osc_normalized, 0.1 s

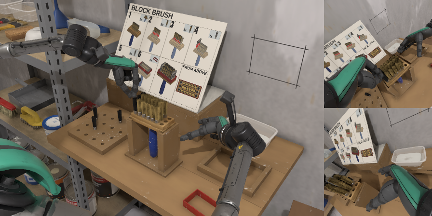R 613 -166 147, -19 86 -47, 98 13 -17, 96, tips 15 -12 123, 21 106 124, 4 106 125, -12 107 122, -28 104 102. L 556 18 230, 8 -18 -98, -96 23 -12, 0, tips 15 -43 124, 23 -49 125, 6 -50 124, -10 -40 61, -20 -39 55. Base. Camera -27 -575 692, 66 54 -53, 63 -78 -1

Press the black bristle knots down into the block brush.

[0.000, 0.000, 0.000, 0.000, 0.000, 0.000, -1.00, 0.000, 0.000, 0.000, 0.000, 0.000, 0.000, 0.000, 0.000, 0.000, 0.000, 0.000, 0.000, 0.000, 0.000, 0.000, 0.000, 0.000, 0.000, 0.000, 0.000, 0.000, 1.00, 0.000, 0.000, 0.000, 0.000, 0.000, 0.000, 0.000, 0.000, 0.000, 0.000, -0.006, -0.007, -0.004, 0.000, -0.011, 0.000, 0.000, 0.000]
